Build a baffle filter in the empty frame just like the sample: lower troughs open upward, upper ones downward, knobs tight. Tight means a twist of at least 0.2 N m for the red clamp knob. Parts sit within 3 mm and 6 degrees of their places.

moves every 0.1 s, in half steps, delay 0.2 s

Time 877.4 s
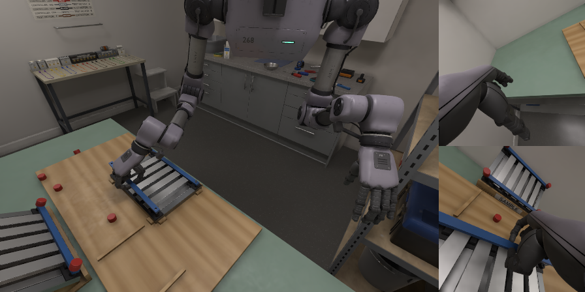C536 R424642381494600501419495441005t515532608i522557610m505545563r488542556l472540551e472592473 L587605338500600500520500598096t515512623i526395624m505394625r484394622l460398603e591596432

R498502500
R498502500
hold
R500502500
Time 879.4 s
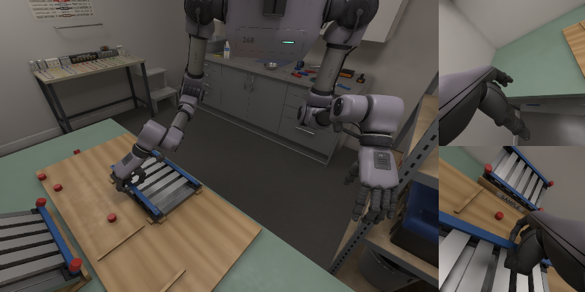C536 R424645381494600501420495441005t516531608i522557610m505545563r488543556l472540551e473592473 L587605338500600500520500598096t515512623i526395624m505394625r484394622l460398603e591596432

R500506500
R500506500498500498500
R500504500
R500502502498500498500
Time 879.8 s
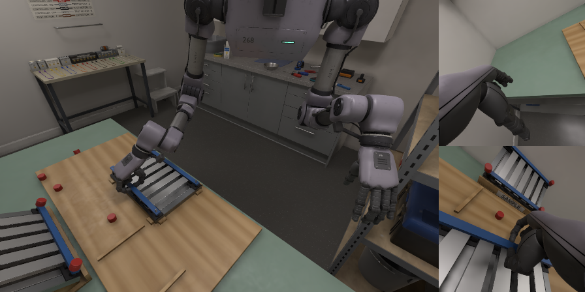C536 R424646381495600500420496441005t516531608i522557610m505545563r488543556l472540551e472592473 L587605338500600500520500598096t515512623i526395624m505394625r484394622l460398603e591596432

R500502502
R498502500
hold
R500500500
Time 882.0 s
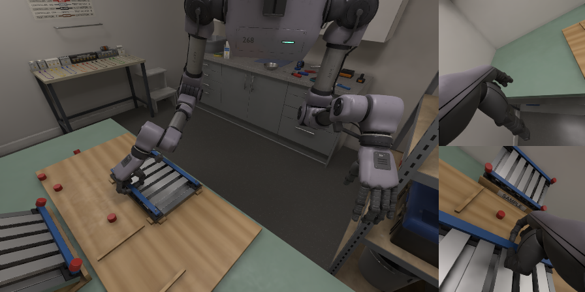C536 R424648381498600498420497440005t516531608i522557610m505545563r488543556l472540551e471592474 L587605338500600500520500598096t515512623i526395624m505394625r484394622l460398603e591596432

R500500504
R498500504
R498502502
R500502500500500498500
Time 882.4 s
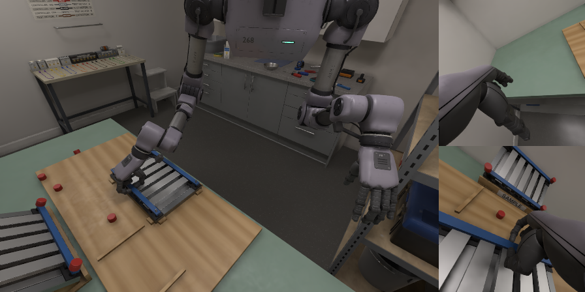C536 R424648381498600498419497441005t516531608i522557610m505545563r488543556l472540551e471592474 L587605338500600500520500598096t515512623i526395624m505394625r484394622l460398603e591596432

hold
R500502500
hold
hold
Rt501506498i499493496
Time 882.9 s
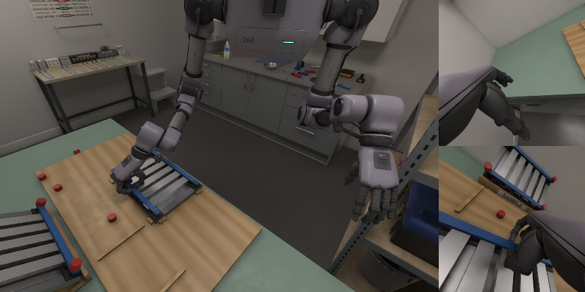C536 R424648381498600498419497441005t516531608i522557609m505545563r488543556l472540551e470592474 L587605338500600500520500598096t515512623i526395624m505394625r484394622l460398603e591596432

Rt500502500i500498499
Rt500499500i500501500
hold
Rt500499500i500501500
Rt500499500i500501500
Rt500497500i500503500
Rt500493501i501509500m500499503r500499503l500499502
Rt500495500m500498507r500499505l500499504
Rt500498500m500498507r500499505l500499504
R500498500i500501500m500500507r500499505l500499505
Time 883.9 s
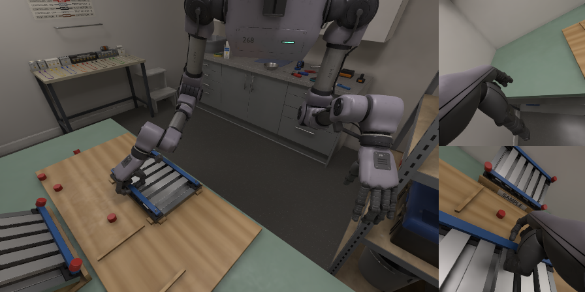C536 R424648381498600498419497441014t516525609i522565610m505544564r488542558l472539552e471592474 L587605338500600500520500598096t515512623i526395624m505394625r484394622l460398603e591596432

R500482500t500501500m500500505r500499504l500499504
R498464500t500501500r500499504l500499503
R486452506500502500500l500499502
R468450512500506500500
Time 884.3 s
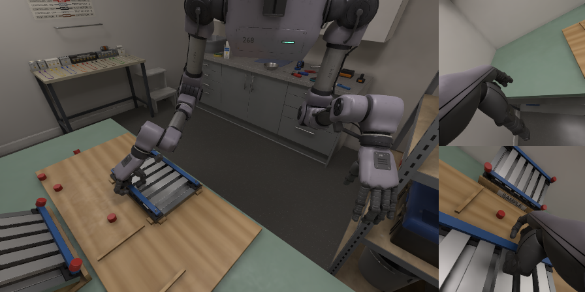C536 R424647381498600498419497441016t516525608i523567610m505543573r489541563l473538557e470592474 L587605338500600500520500598096t515512623i526395624m505394625r484394622l460398603e591596432

R436466524500514500500
R414488533500520500500
R404498537502524500500
R400500539502524498500
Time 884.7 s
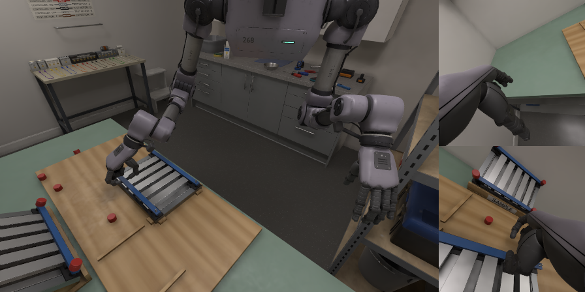C536 R414637385498600497415497447015t516525608i523567610m505543574r489541566l473537559e455585479 L587605338500600500520500598096t515512623i526395624m505394625r484394622l460398603e591596432

R404500537500522498500
R402500537500524500500
R402500537502524500500
R402500537502522500500
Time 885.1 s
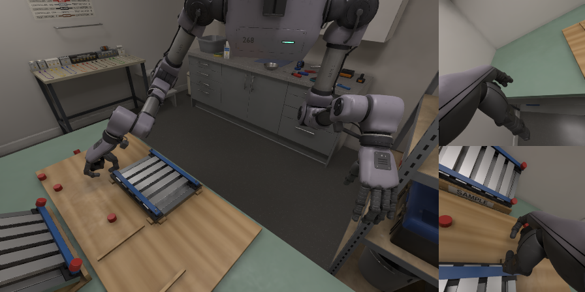C536 R393637393499600498407499463015t516525608i523567610m505543574r489541566l473537559e437574482 L587605339500600500520500598096t515512623i526395624m505394625r484394622l460398603e591596432

R402498539502522500500
R404500539500524500500
R410500535500522500500
R422500529502518500500
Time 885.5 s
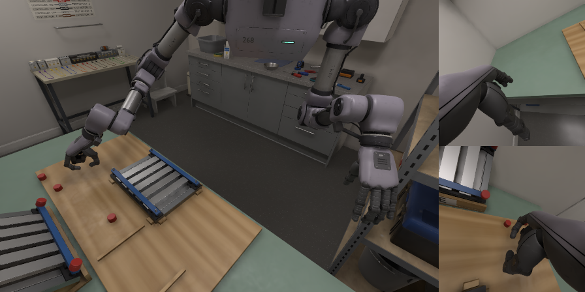C536 R371637402500600499402500480015t516525608i523567610m505543574r489541566l473537559e426565480 L587605339500600500520500598096t515512623i526395624m505394625r484394622l460398603e591596432

R438498522502514500500
R454500518500512502500
R474500510
hold
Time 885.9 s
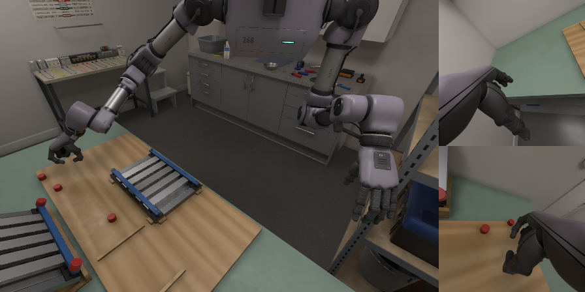C536 R357637407501600500400501491015t516525608i523567610m505543574r489541566l473537559e423563476 L587605338500600500520500598096t515512623i526395624m505394625r484394622l460398603e591596432

hold
R502500500
B499500500
B497498502
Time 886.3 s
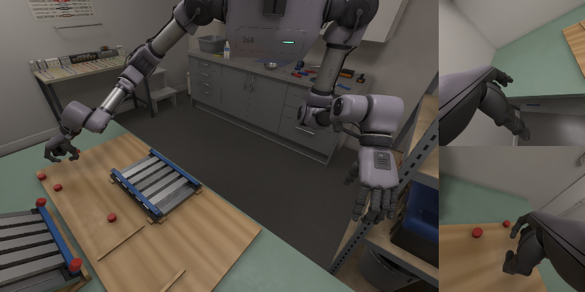C536 R353637408500600500400500494015t516525608i523567610m505543574r489541566l473537559e423563475 L587605338500600500520500598096t515512623i526395624m505394625r484394622l460398603e591596432

B494496505
B489493509
B484490512
B480488516
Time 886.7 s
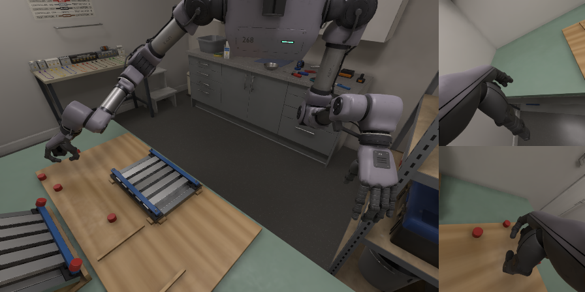C536 R353637408500600500400500493015t516525608i523567610m505543574r489541566l473537559e421563476 L587605341500600500519500598096t515512623i526395624m505394625r484394622l460398603e590596435

B476485520
B471482523
B467479526
B464477529
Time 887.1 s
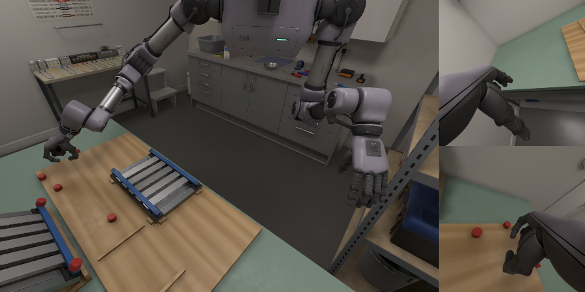C536 R352637408500600500401500488015t516525608i523567610m505543574r489541566l473537559e416563481 L589605354500600500514500599096t515512623i526395624m505394625r484394622l460398603e587596450

B460474532
B457472535
B454471537
B451469539
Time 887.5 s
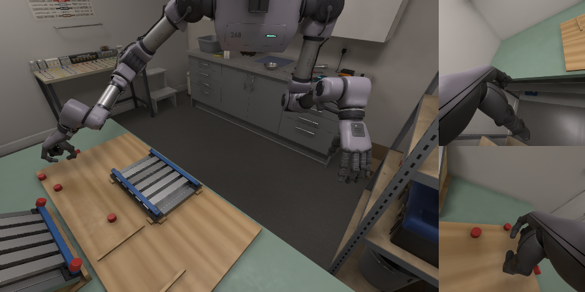C536 R349637409500600500402500479015t516525608i523567610m505543574r489541566l473537559e406563487 L591605377500600500505500600096t515512623i526395624m505394625r484394622l460398603e579596473

B449467541
B446464545
B443462547
B441461547
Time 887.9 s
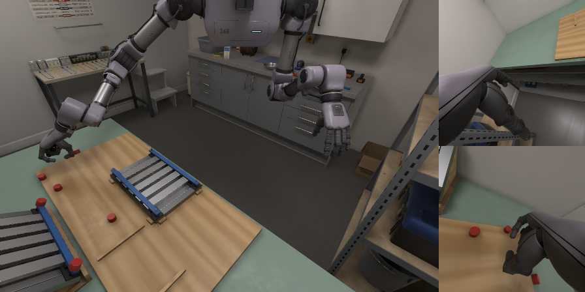C536 R347637410500600500405500469015t516525608i523567610m505543574r489541566l473537559e396563492 L590605403500600500494500600096t515512623i526395624m505394625r484394622l460398603e570596494

B440461548
B441461548
B439459551
B439459550
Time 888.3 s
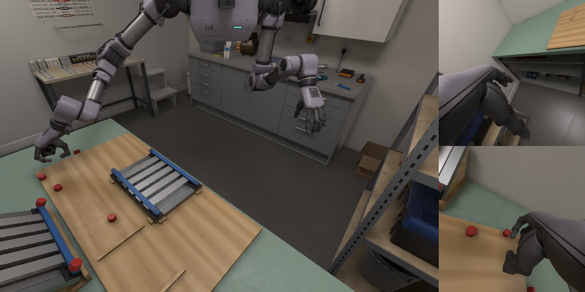C536 R342637410500600500411500454015t516525608i523567610m505543574r489541566l473537559e375563500 L583605442500600500478500598096t515512623i526395624m505394625r484394622l460398603e546596533

B437458551
B438460550
B439460550
B441461548
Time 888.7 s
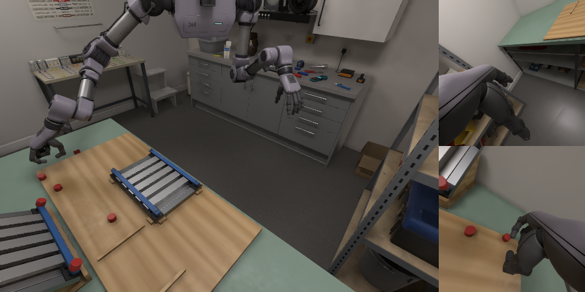C536 R338637409500600500420500441015t516525608i523567610m505543574r489541566l473537559e357563503 L571605478500600500463500593096t515512623i526395624m505394625r484394622l460398603e520596562

B441461548
B443462546
B445464545
B448466543
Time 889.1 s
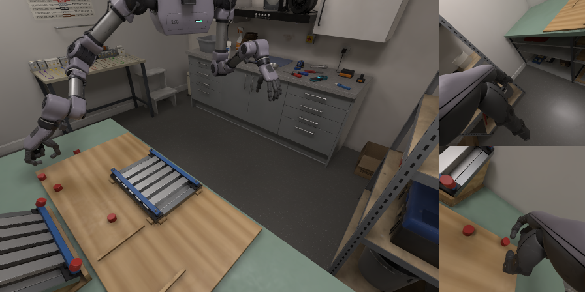C536 R334637408500600500429500429015t516525608i523567610m505543574r489541566l473537559e339563504 L554605511500600500450500587096t515512623i526395624m505394625r484394622l460398603e492596586

B448466543
B450468540
B453470537
B457472534
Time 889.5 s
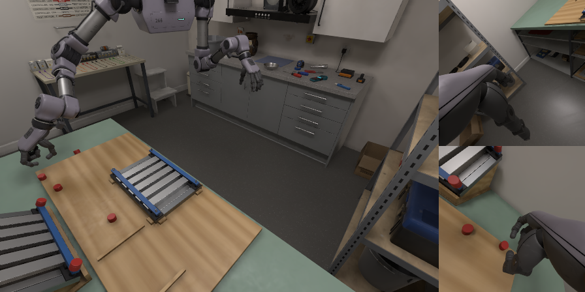C536 R331637406500600500439500421015t516525608i523567610m505543574r489541566l473537559e324563502 L536605537500600500439500579096t515512623i526395624m505394625r484394622l460398603e465596603

B461475532
B465477529
B469480526
B473483522
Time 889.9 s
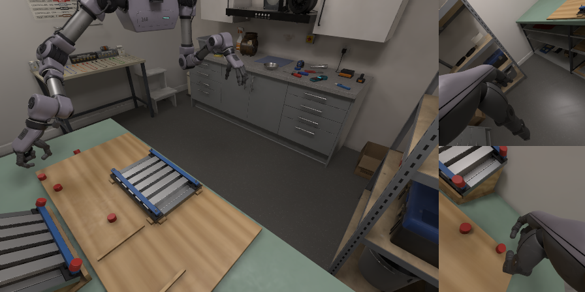C536 R328637405500600500447500415015t516525608i523567610m505543574r489541566l473537559e314563500 L521605554500600500432500573096t515512623i526395624m505394625r484394622l460398603e447596612

B476486519
B481489515
B485491512
B490493508
